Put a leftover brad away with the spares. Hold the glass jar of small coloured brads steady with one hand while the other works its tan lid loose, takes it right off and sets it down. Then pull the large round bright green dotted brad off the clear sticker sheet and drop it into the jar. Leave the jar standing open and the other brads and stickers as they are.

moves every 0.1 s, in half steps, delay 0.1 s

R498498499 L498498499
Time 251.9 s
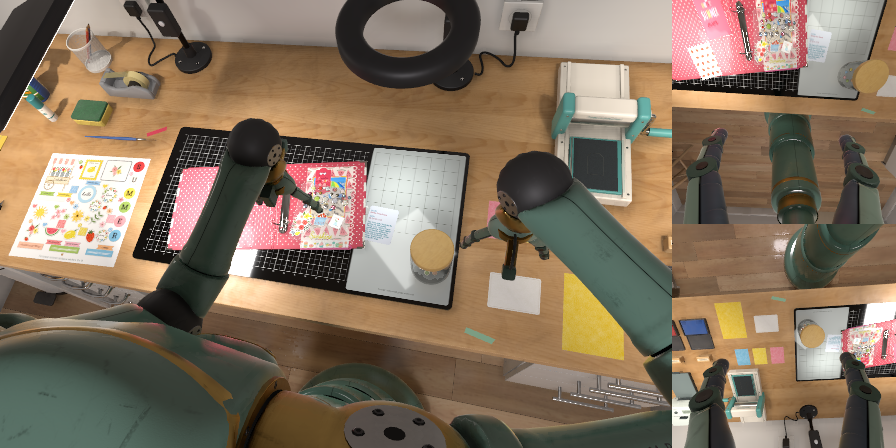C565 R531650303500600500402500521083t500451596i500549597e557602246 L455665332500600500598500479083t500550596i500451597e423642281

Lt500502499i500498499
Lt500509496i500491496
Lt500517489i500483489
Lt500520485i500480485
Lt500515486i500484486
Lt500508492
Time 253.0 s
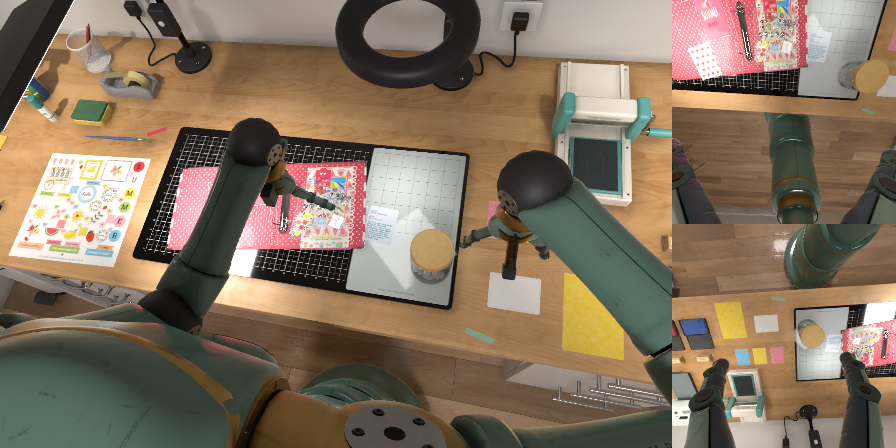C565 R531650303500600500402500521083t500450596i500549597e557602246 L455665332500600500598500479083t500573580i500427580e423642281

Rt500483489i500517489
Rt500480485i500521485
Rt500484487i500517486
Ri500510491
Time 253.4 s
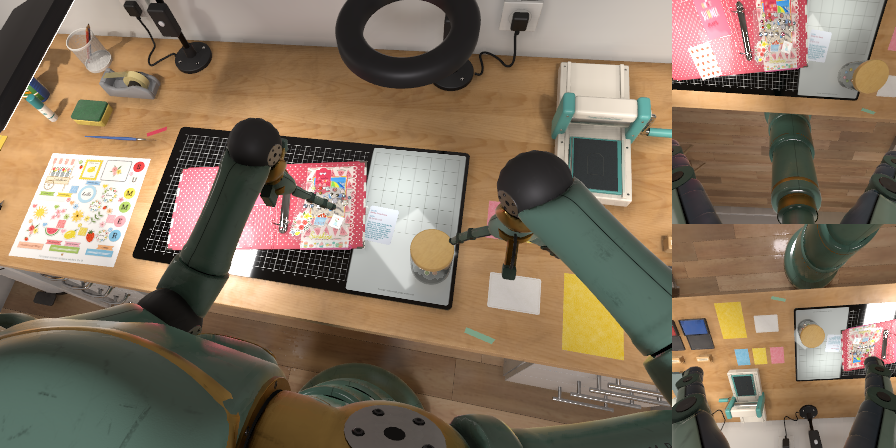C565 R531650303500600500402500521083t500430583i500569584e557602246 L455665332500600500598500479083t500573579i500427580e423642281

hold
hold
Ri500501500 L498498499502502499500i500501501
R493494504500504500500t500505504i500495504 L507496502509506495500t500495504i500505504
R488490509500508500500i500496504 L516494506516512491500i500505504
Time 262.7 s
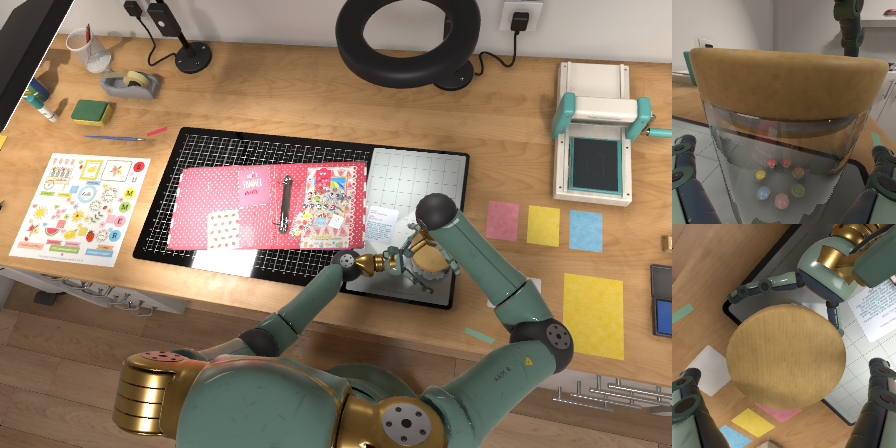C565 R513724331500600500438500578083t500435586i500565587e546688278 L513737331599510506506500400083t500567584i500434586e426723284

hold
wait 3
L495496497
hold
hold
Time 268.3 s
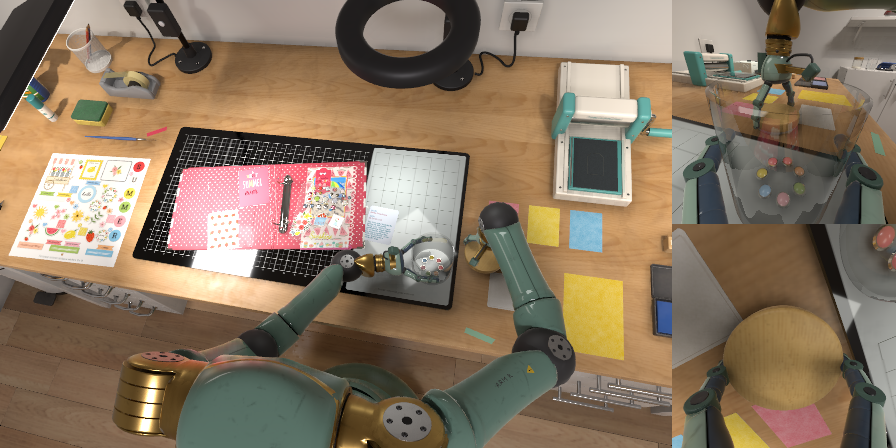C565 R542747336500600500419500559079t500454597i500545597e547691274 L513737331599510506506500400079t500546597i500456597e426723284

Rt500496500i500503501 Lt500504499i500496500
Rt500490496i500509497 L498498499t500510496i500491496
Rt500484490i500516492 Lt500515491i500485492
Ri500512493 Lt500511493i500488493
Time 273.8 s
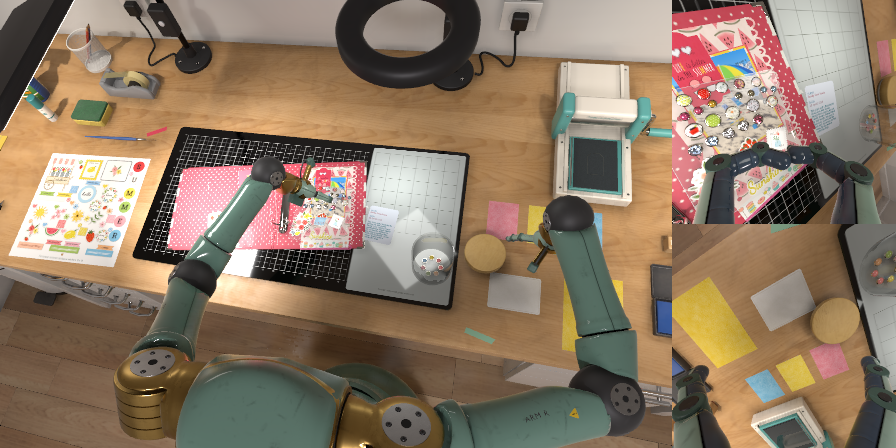C565 R560715322500600500419500559083t500439589i500561590e560674258 L458734369548587505580459456008t500512582i500493580e401701314

L477514521489458528500t500505502i500491504
L478516518493456527500
L481516515495454526500
L485516512497454526500
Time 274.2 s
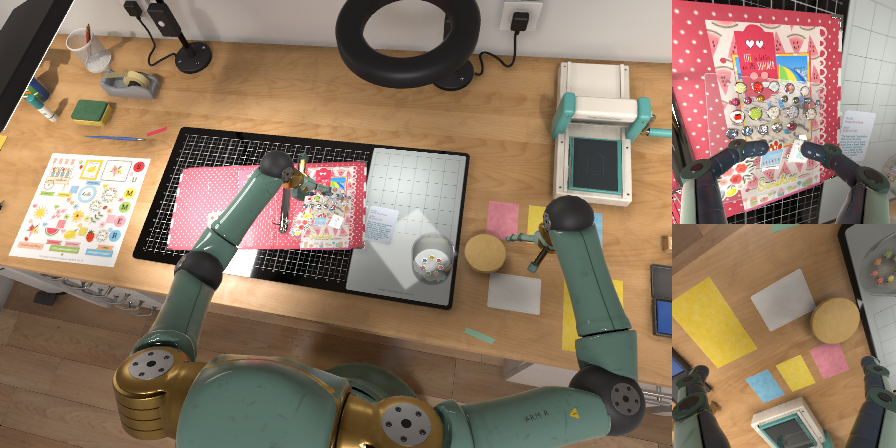C565 R560715322500600500419500559083t500439589i500561590e560674258 L453738374526596512596476488022t500517584i500484584e405699316

L489516511500454525500
L489518507502452522500
L493518504503452520500
L495516503505456519500
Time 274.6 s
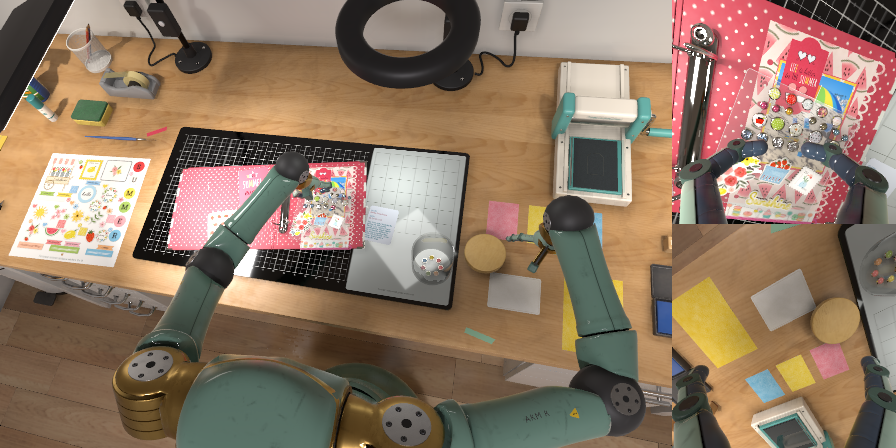C565 R560715322500600500419500559083t500439589i500561590e560674258 L451742376503598518597493524022t500517584i500484584e411699317

L496514501507462517500
L498510499506470513500
L498506499505480509500e518490505
L498502499502490506500
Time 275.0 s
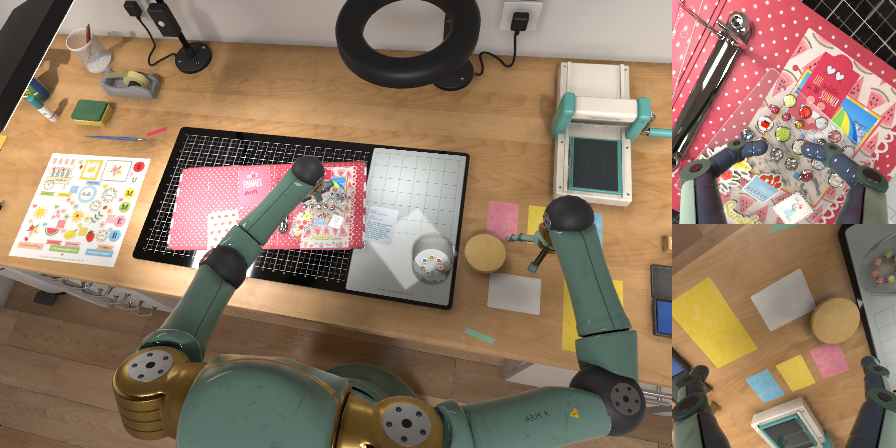C565 R560715322500600500419500559083t500439589i500561590e560674258 L450745377488597521589501546022t500517584i500484584e416698318

L498500499
hold
hold
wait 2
L497500497501500498500
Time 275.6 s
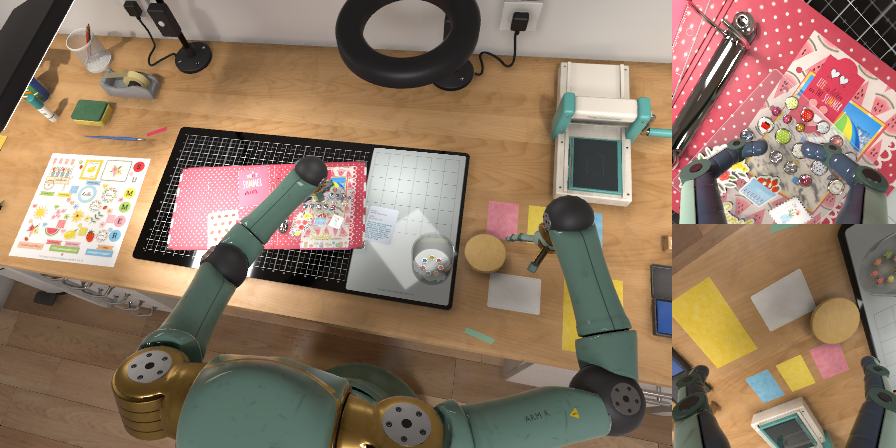C565 R560715322500600500419500559083t500439589i500561590e560674258 L450745377487597520588502547022t500517584i500484584e417697318

L497504497
L495508497
L497508497
L497506497
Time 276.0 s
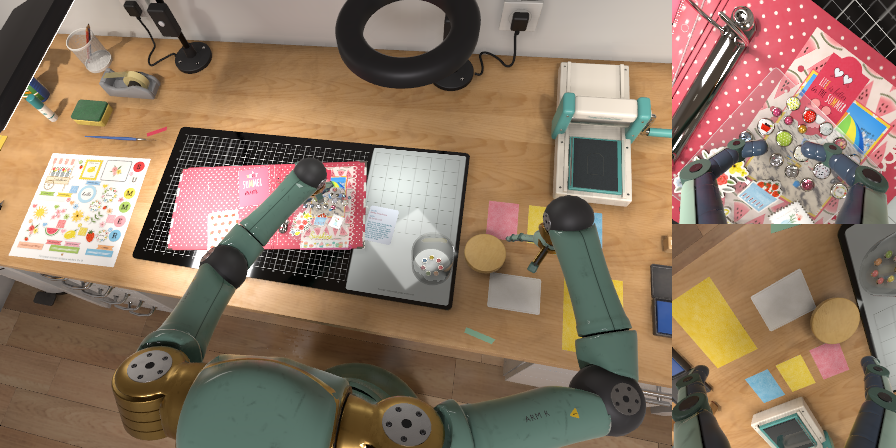C565 R560715322500600500419500559083t500439589i500561590e560674258 L450747377488597521588501547022t500517584i500484584e417698317

hold
hold
L498500499
hold
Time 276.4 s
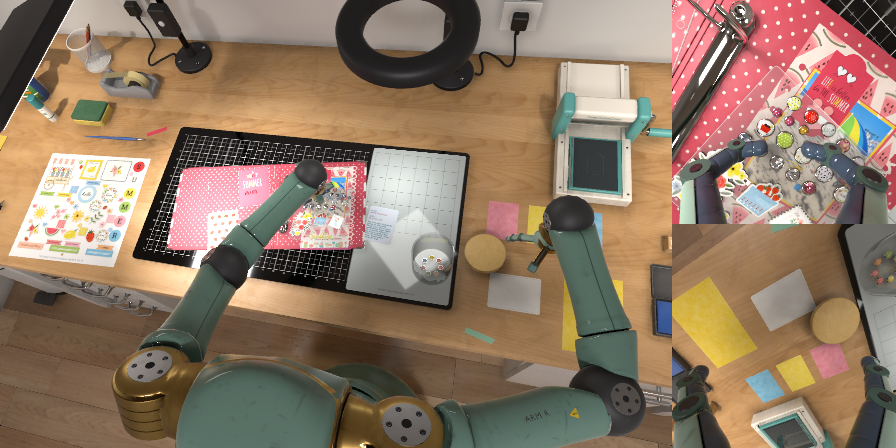C565 R560715322500600500419500559083t500439589i500561590e560674258 L450747377488597521588501547022t500517584i500484584e417698317

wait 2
L499500496
hold
L497500497
hold
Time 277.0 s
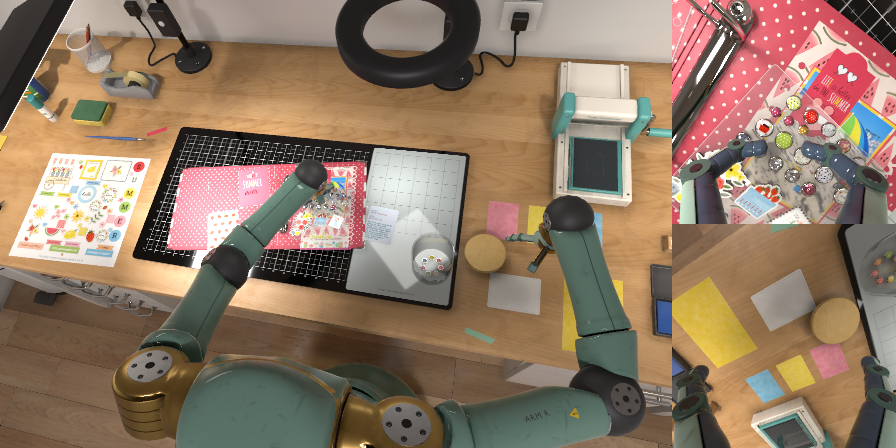C565 R560715322500600500419500559083t500439589i500561590e560674258 L450748376488597521588501547022t500517584i500484584e417698317

L498500499
hold
hold
hold
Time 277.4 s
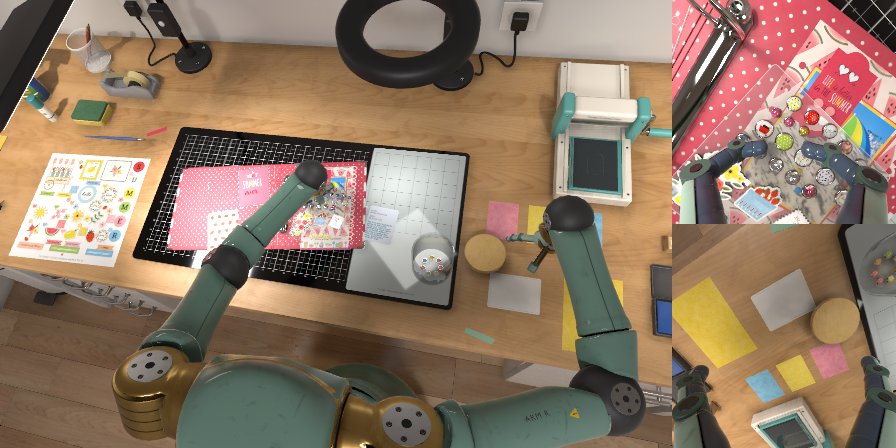C565 R560715322500600500419500559083t500439589i500561590e560674258 L450748377488597521588501547022t500517584i500484584e417698317

L497500497
hold
L498500499
L498500499
hold
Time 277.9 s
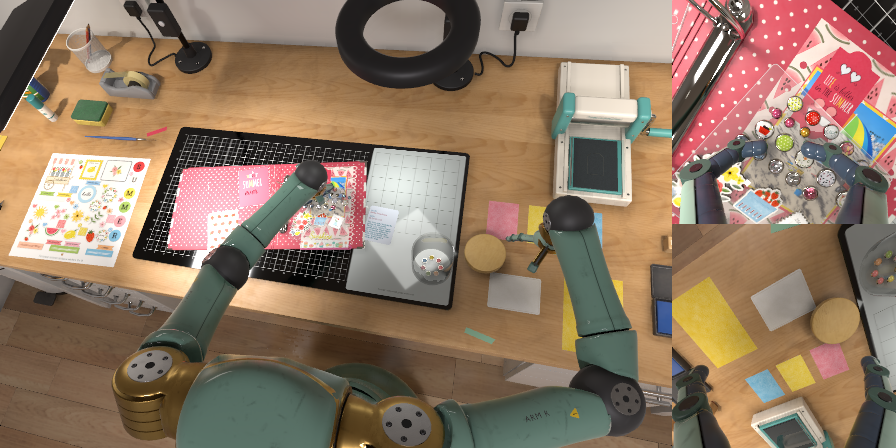C565 R560715322500600500419500559083t500439589i500561590e560674258 L450749377488597521588501547022t500517584i500484584e417698317

hold
L497500497
L497502497
hold
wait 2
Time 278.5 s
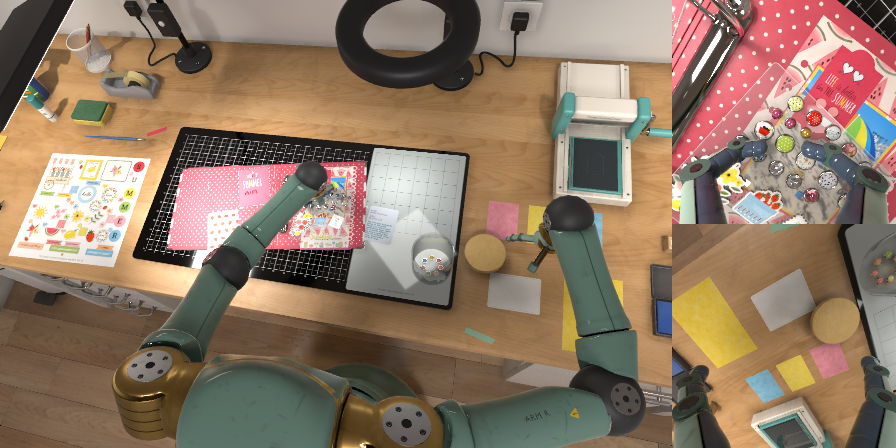C565 R560715322500600500419500559083t500439589i500561590e560674258 L450749376488597521588501547022t500517584i500484584e417699317

hold
Lt500494500i500504501
hold
Li500505500
Lt500497500i500505500
Li500505500
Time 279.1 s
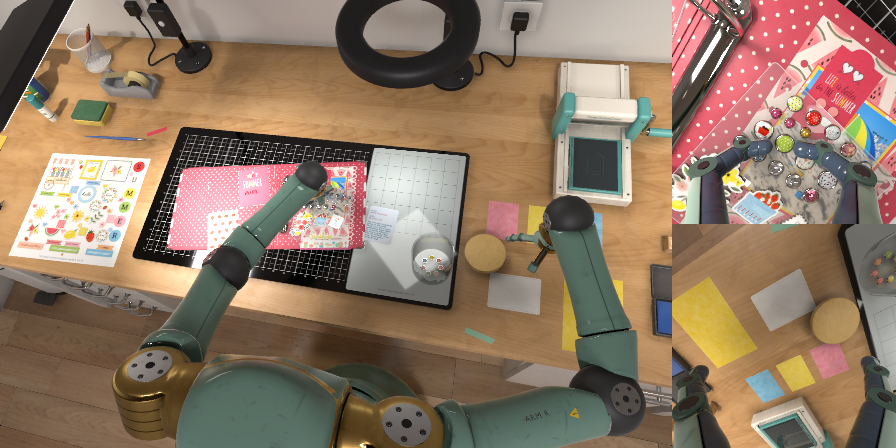C565 R560715322500600500419500559083t500439589i500561590e560674258 L450749376488597521588501547011t500511585i500489585e417699317

L498500499t500503500i500505500
Lt500501499i500502498
Lt500498498i500506496
Li500505496
Lt500495498i500506497
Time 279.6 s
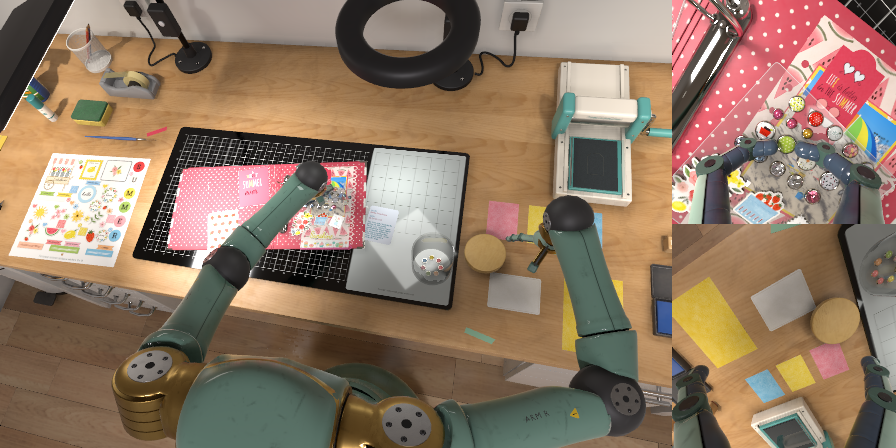C565 R560715322500600500419500559083t500439589i500561590e560674258 L450749377488597521588501547011t500512584i500491585e418699317

hold
hold
L497500497t500496498
hold
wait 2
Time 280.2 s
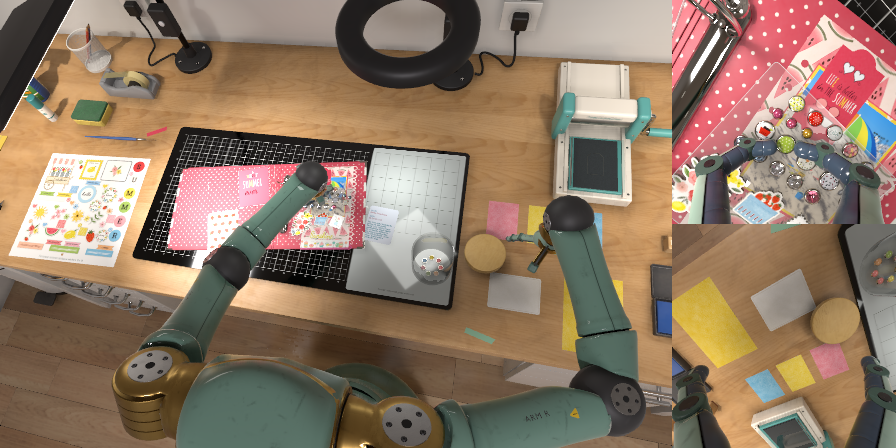C565 R560715322500600500419500559083t500439589i500561590e560674258 L450749377488597521588501547011t500512584i500491585e418699317

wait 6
L497496497t500494497i500510495
L497494497t500492496i500512493
L499490498t500492495i500512492
L499486498t500491495i500513492
L498482499
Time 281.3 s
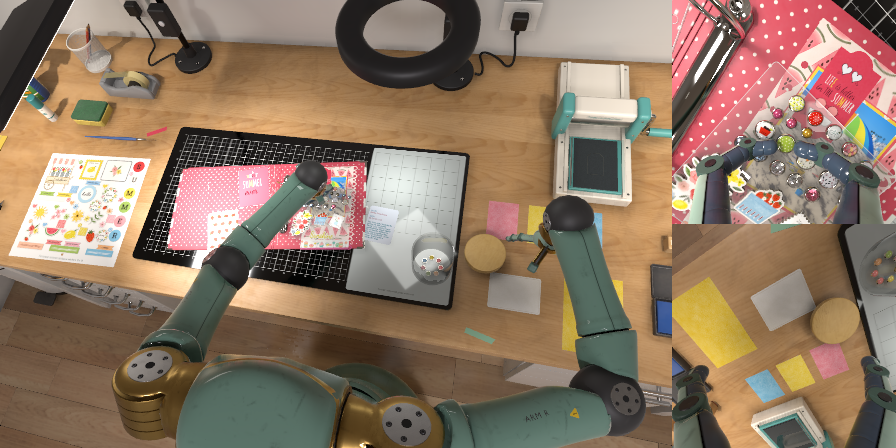C565 R560715322500600500419500559083t500439589i500561590e560674258 L450748376488597521588501547010t500512585i500491585e417698317

L497480497
L499478496
L497478497
L498480499
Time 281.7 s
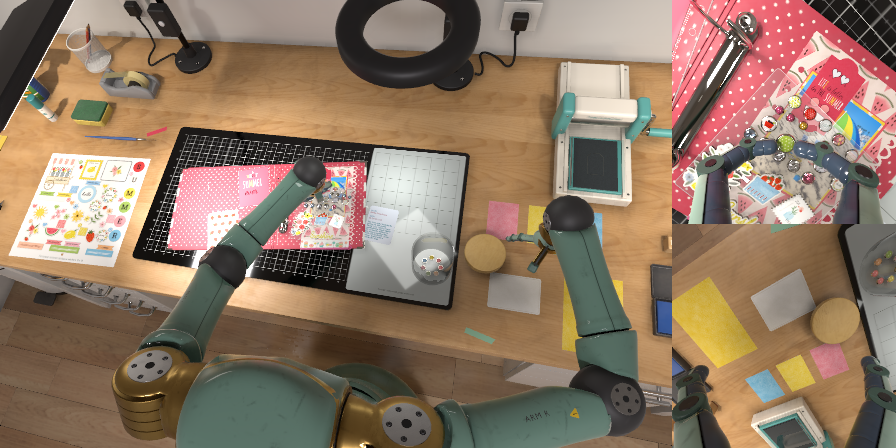C565 R560715322500600500419500559083t500439589i500561590e560674258 L450743376488597521588501547010t500512585i500491585e416698318

L498484499
hold
L498496499
hold
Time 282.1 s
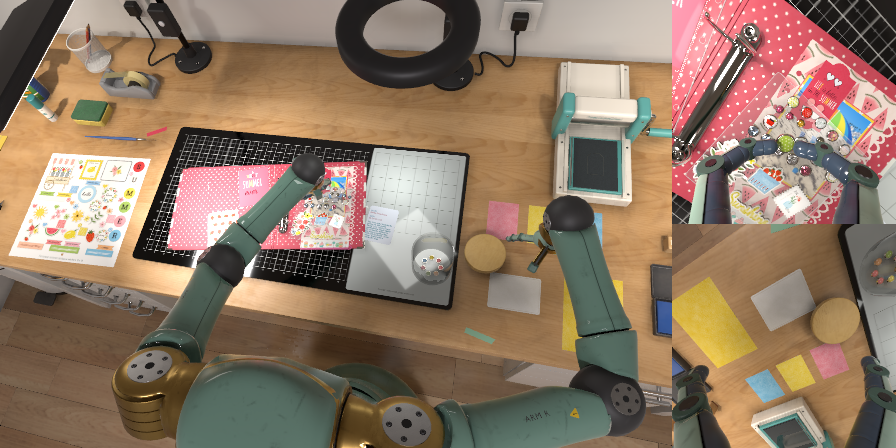C565 R560715322500600500419500559083t500439589i500561590e560674258 L450742377488597521588501547010t500512585i500491585e415697318

hold
L515490486500504500500
L535480470500508500500
L551470459502512499500
L562466452502514499500
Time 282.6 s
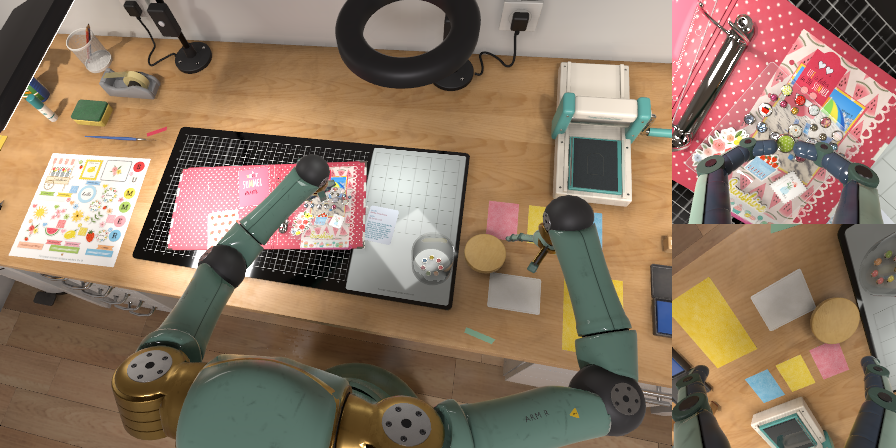C565 R560715322500600500419500559083t500439589i500561590e560674258 L455739373488597521590501543010t500512585i500491585e417699317

L572462445502516499500
L577458442500518500500e535494499
L577456442500518500500e542488501
L577458442502518499500e548488495
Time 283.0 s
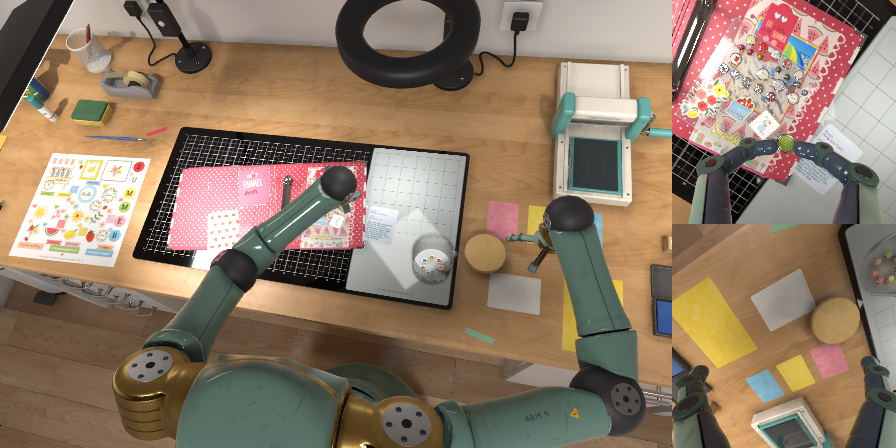C565 R560715322500600500419500559083t500439589i500561590e560674258 L472730361491597524595501531009t500511585i500491585e424698316

L579460439502520499500t500494497i500508495e554488492
L581464439502520499500t500495499i500507497e559486490
L475508515500494500500t500499503i500501503e488502503
Lt500498503e461506509
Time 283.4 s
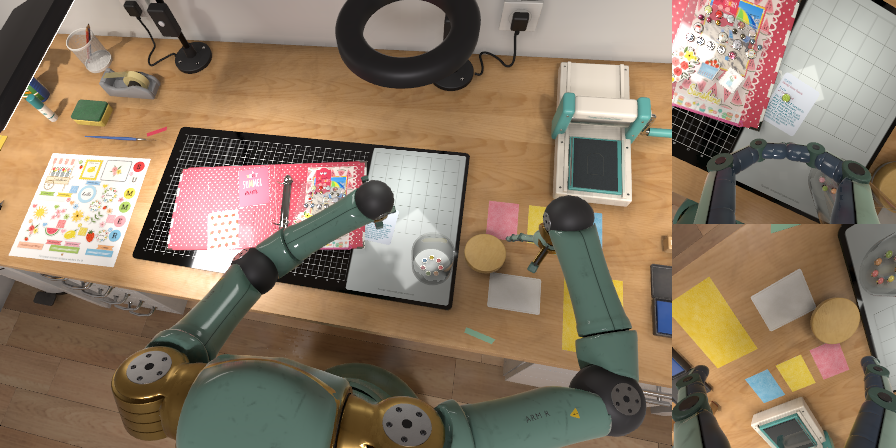C565 R560715321500600500419500559083t500439589i500561590e560674258 L488723350495596526598500519000t500505582i500498582e430697315

Lt500497502
Lt500499499i500502499
L501498496t500496496i500508495
Lt500493494i500512491
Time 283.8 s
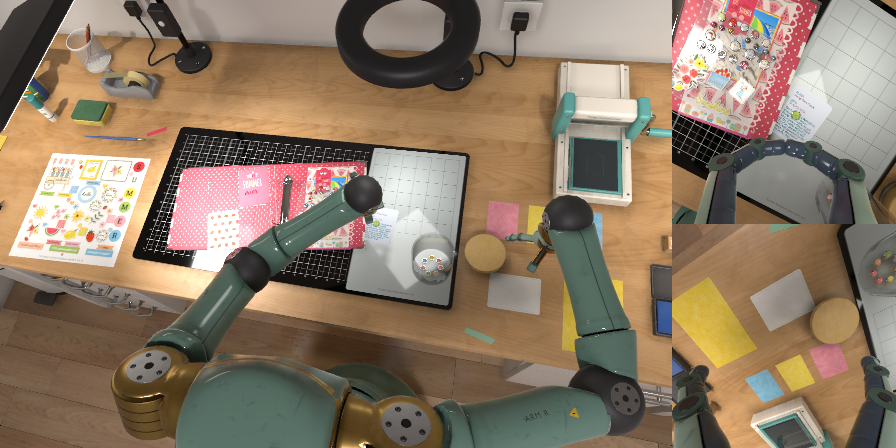C565 R560715322500600500419500559083t500439589i500561590e560674258 L481726355493597525597501525000t500505585i500497585e428697316

Lt500492494i500512491
hold
L498500499
L501518502t500496497i500507495
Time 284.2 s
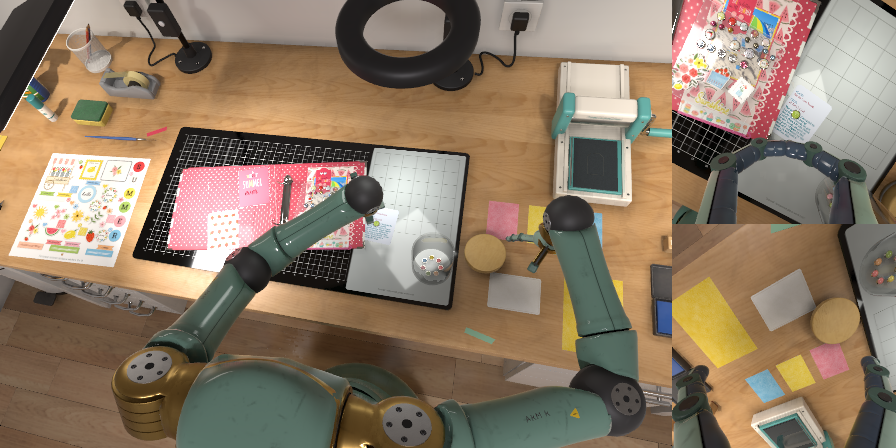C565 R560715322500600500419500559083t500439589i500561590e560674258 L481726355493597525597501525000t500505584i500498584e428697316

L506542507499500498500t500505500i500495499
L511562509498502499500t500511500i500487500
L514574513t500512501i500485501
L511566509
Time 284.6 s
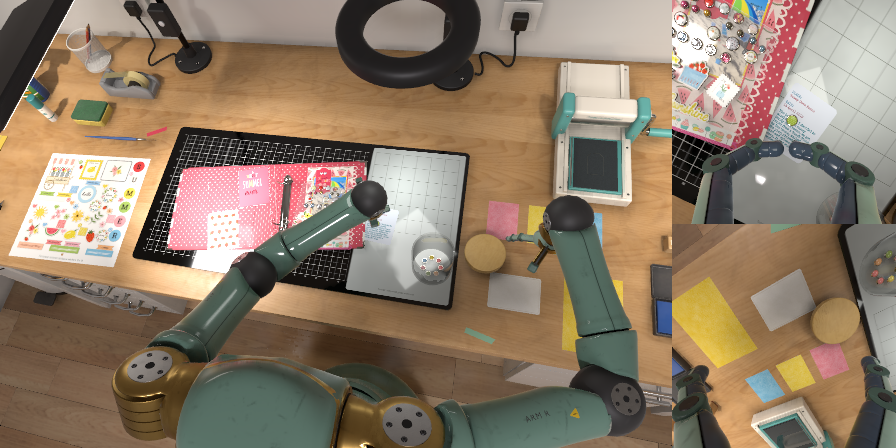C565 R560715322500600500419500559083t500439589i500561590e560674258 L483739357494597524597501524013t500513584i500489584e432699313

L508548506499500498500
L503524503t500501500
hold
hold
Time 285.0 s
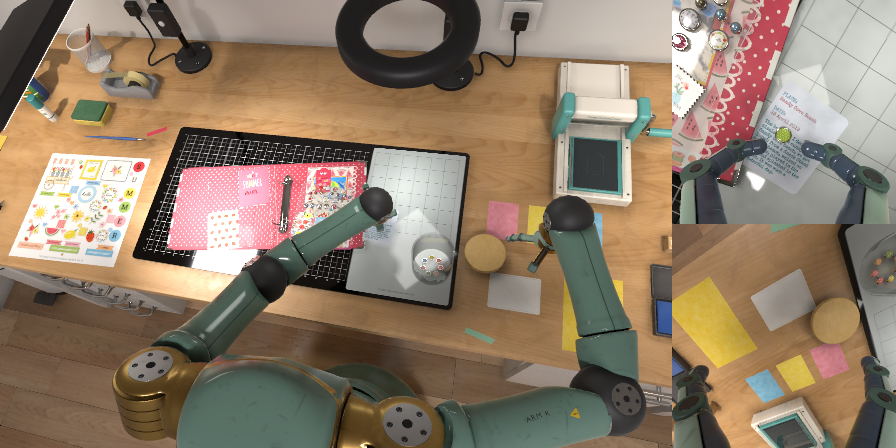C565 R560715322500600500419500559083t500439589i500561590e560674258 L485746358494597523597500524023t500517585i500483585e435699312

hold
L496504499
L496510499
L498512499
L498512499
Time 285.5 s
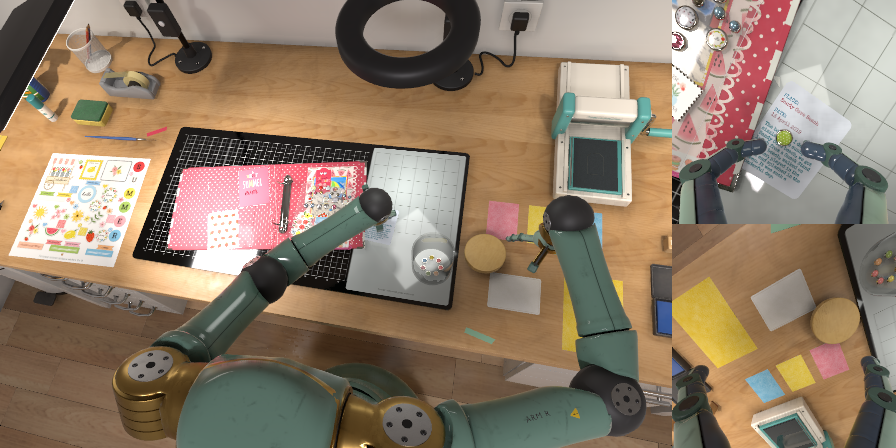C565 R560715322500600500419500559083t500439589i500561590e560674258 L484748359494597524597500524023t500517585i500483585e436700311

L498510499
L497506497
L497504497
hold
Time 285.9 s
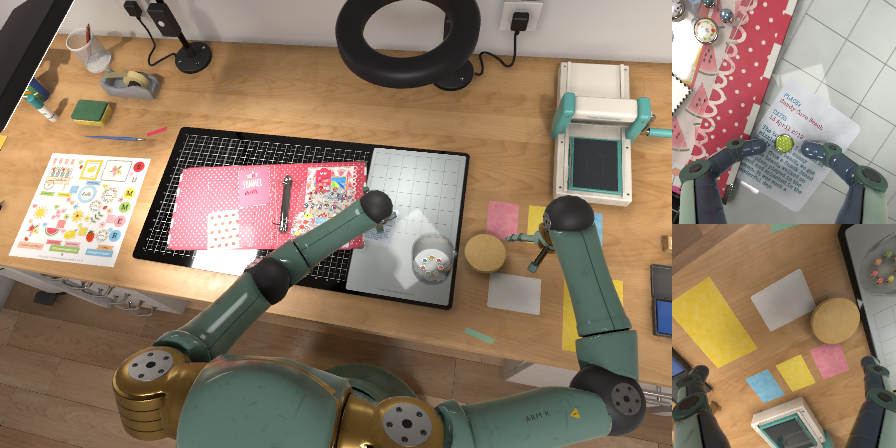C565 R560715322500600500419500559083t500439589i500561590e560674258 L484750359494597524597500524023t500517585i500483585e436700311

hold
hold
L498500499
L498502499
hold
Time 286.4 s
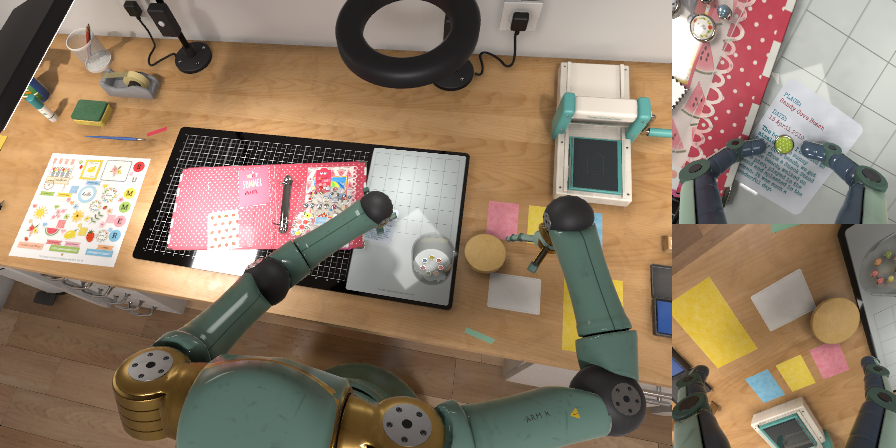C565 R560715322500600500419500559083t500439589i500561590e560674258 L485751359494597524597500524023t500517584i500483585e436700311

hold
hold
hold
Lt500495500i500505500
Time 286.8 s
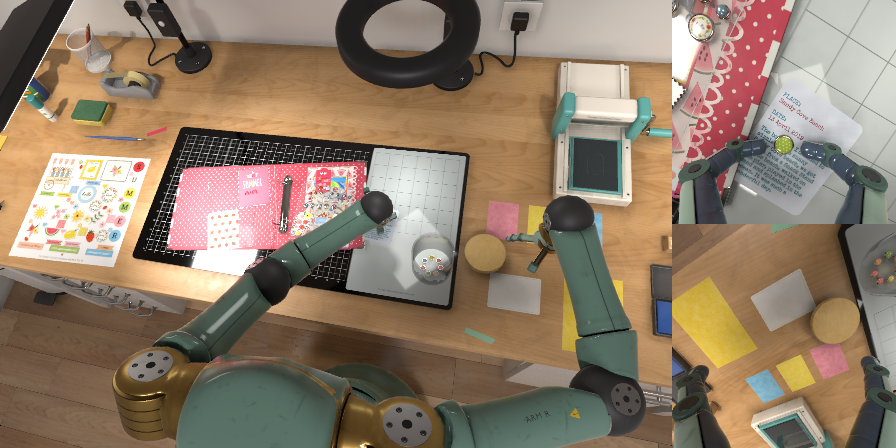C565 R560715322500600500419500559083t500439589i500561590e560674258 L485751359494597524597500524023t500517584i500483584e437700311

hold
L495498497t500495500
Li500505500
Lt500498500i500505500
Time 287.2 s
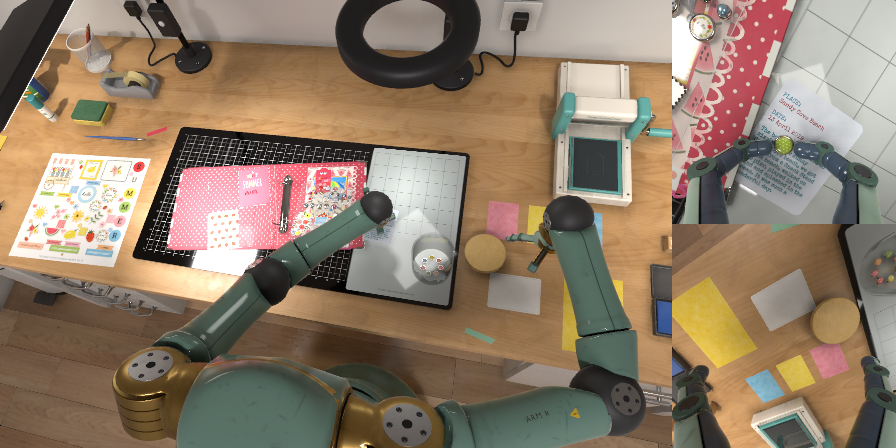C565 R560715322500600500419500559083t500439589i500561590e560674258 L484751359494597524597500524013t500511584i500488584e436700311

Lt500498500
Lt500499500
Lt500500499i500503498
Lt500498497i500506496
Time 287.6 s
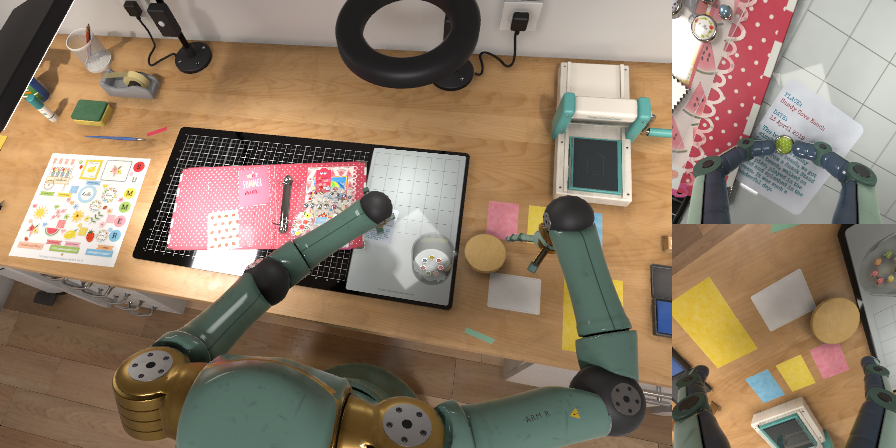C565 R560715322500600500419500559083t500439589i500561590e560674258 L484750359494597524597500524010t500511584i500490585e436700311

Lt500498498
Lt500496498i500506497
Lt500494497i500508496
L498494499t500492496i500511494
L498492499
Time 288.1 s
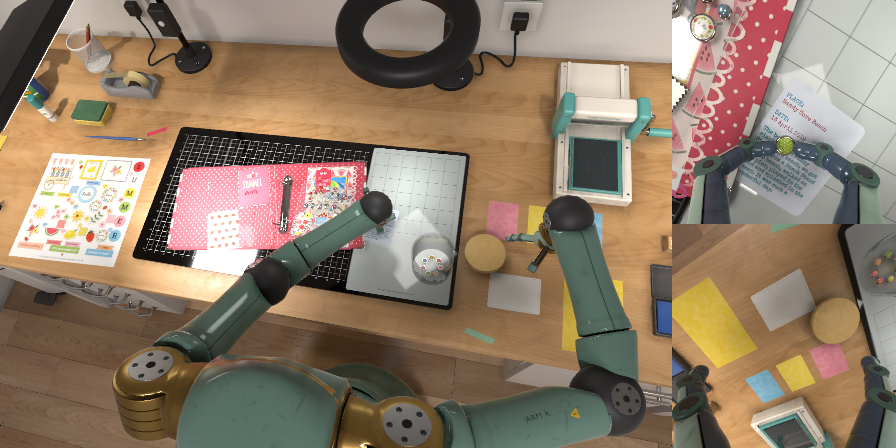C565 R560715322500600500419500559083t500439589i500561590e560674258 L484751359494597524597500524010t500511584i500490584e436700311

L497490497
L497486497t500495497i500508495
L497482497t500497498i500506497
L499480498
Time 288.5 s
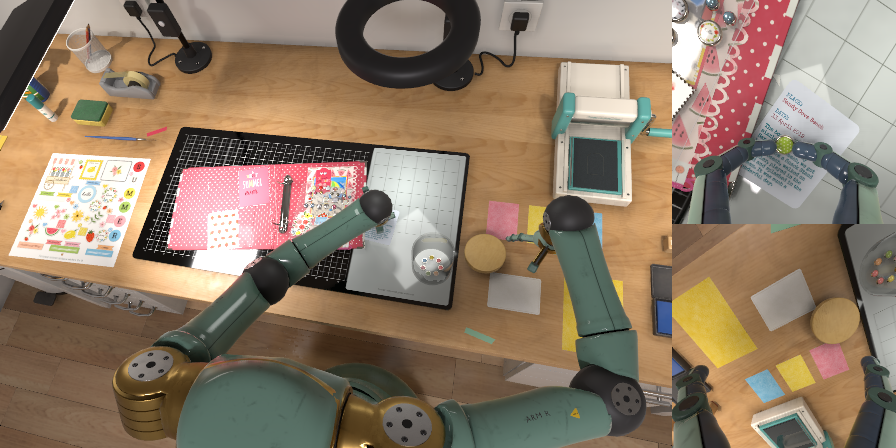C565 R560715322500600500419500559083t500439589i500561590e560674258 L484748359494597524597500524010t500511584i500490585e435700311

L498478499
L498476499
L498480499
L498486499
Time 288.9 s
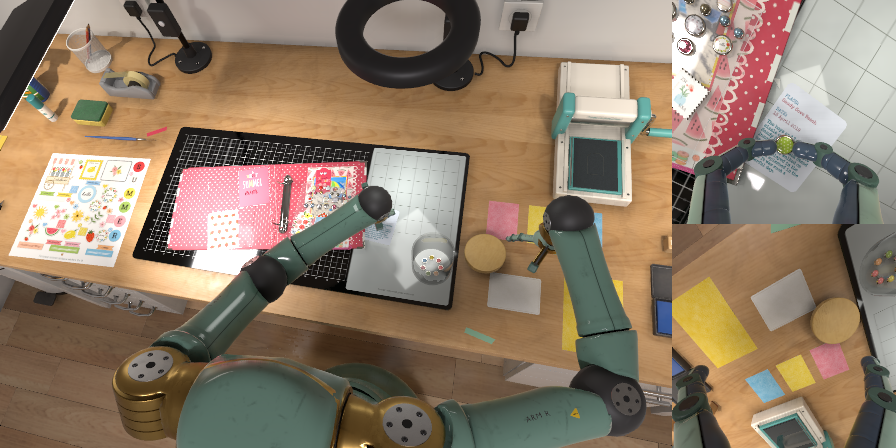C565 R560715322500600500419500559083t500439589i500561590e560674258 L484744359494597523597500524010t500511584i500490585e435699312

L497492497
hold
hold
L504480493500504500500
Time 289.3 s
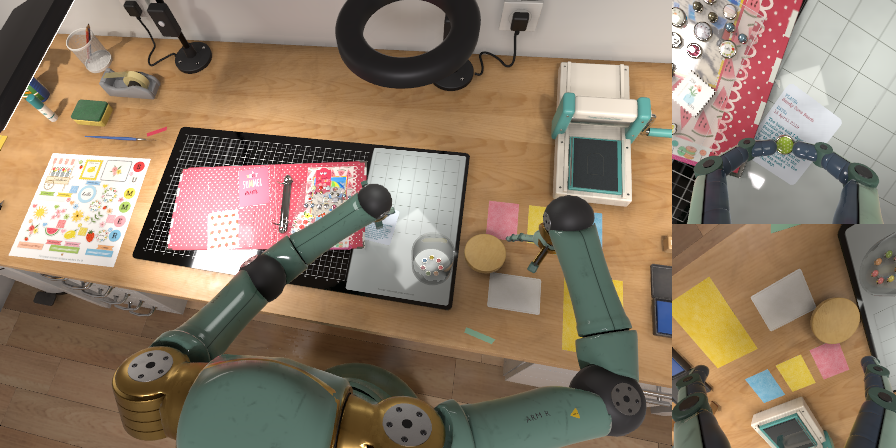C565 R560715322500600500419500559083t500439589i500561590e560674258 L484743359494597524597500524010t500511584i500490585e434699312

L512460484500508500500
L520444476502512499500
L525432470502516499500
L534428464502518499500
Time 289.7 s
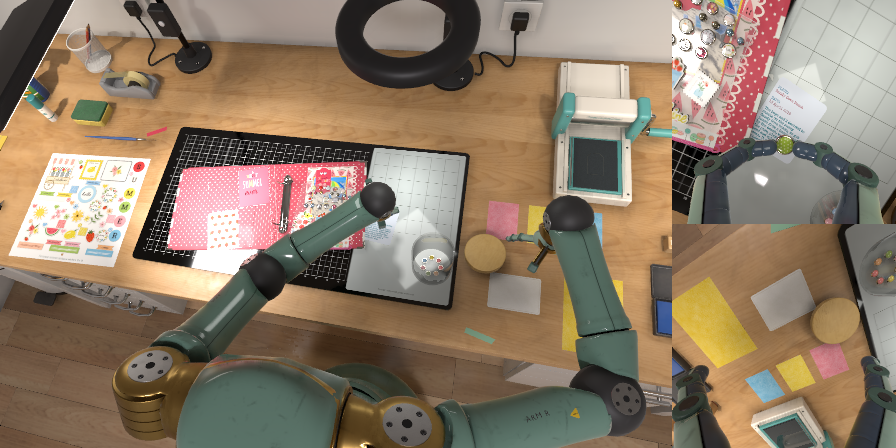C565 R560715322500600500419500559083t500439589i500561590e560674258 L488733355496597525599500517010t500511584i500490585e435698313

L544434455502518501500e528476505
L555456444502516501500e538478496
L562478438502514499500
L565492435502514499500
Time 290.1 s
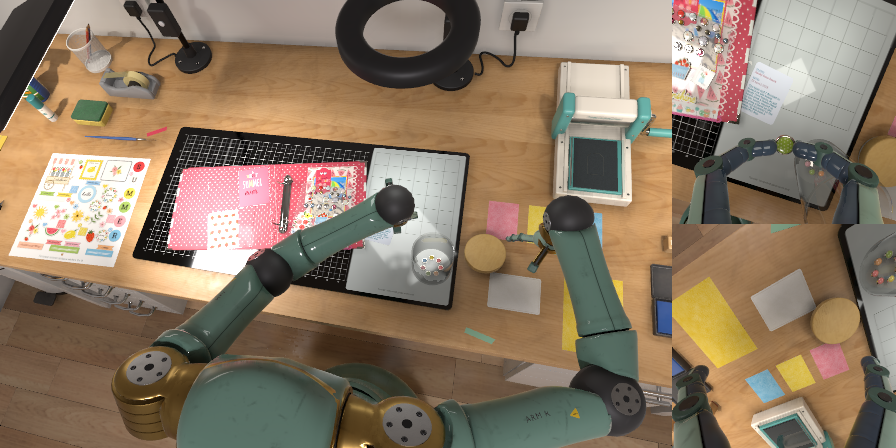C565 R560715322500600500419500559083t500439589i500561590e560674258 L500722345499596527600500504010t500511584i500490585e443694312

L562502438502512499500
L545514453500508500500
L525522470
L512520484
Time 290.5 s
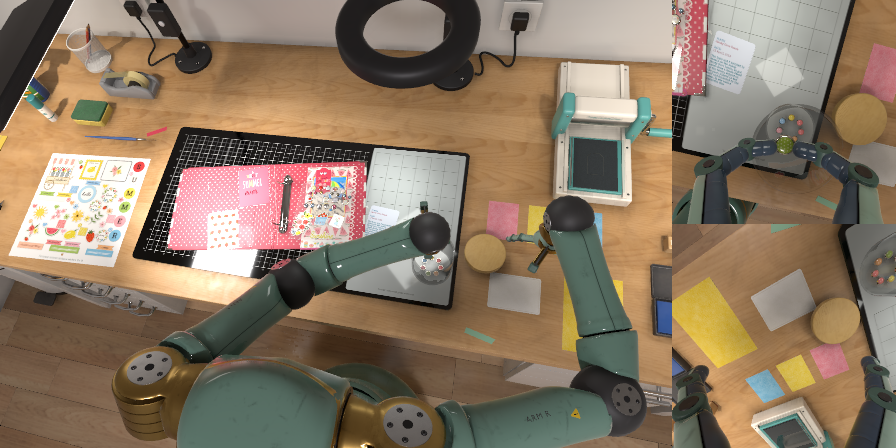C565 R560715322500600500419500559083t500439589i500561590e560674258 L512724333501596527600500496010t500511584i500490585e451694306

L506516490
L502512493
L499508496
hold
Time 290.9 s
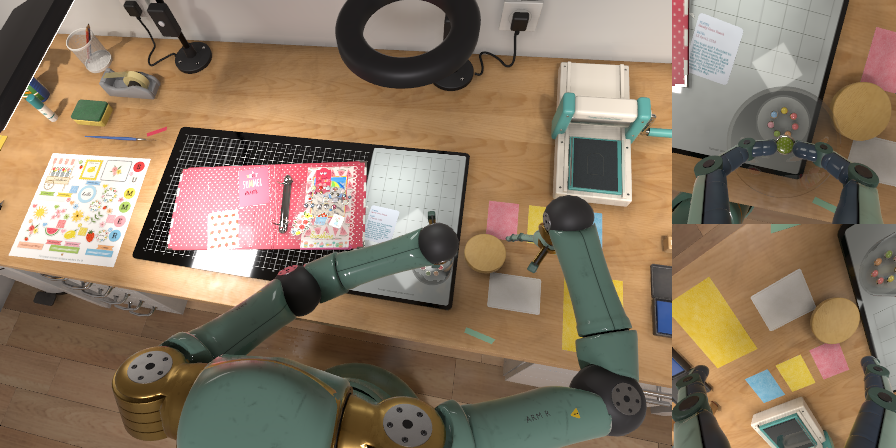C565 R560715322500600500419500559083t500439589i500561590e560674258 L513728331501596527600500496010t500511584i500490585e452695304

L498498499
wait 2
Lt500498499i500503498
Lt500499500i500501500
Lt500502500i500498500
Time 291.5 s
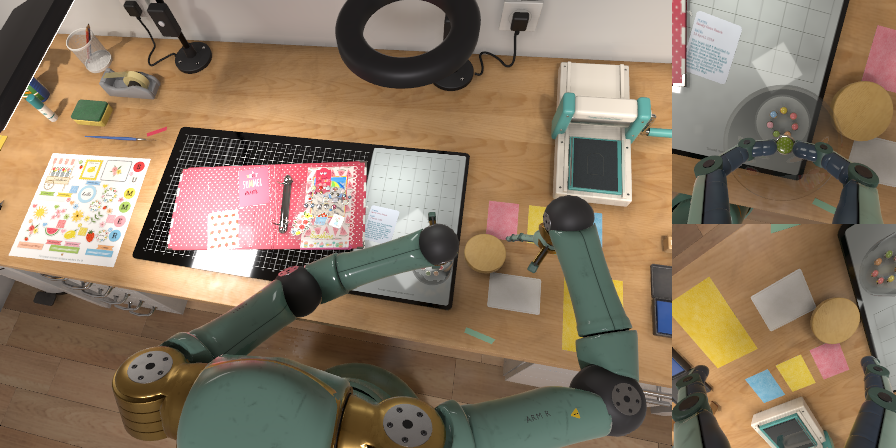C565 R560715322500600500419500559083t500439589i500561590e560674258 L513728331501596527600500496010t500511584i500490585e452695304

Lt500505500i500495500
Lt500506500i500493500
hold
hold
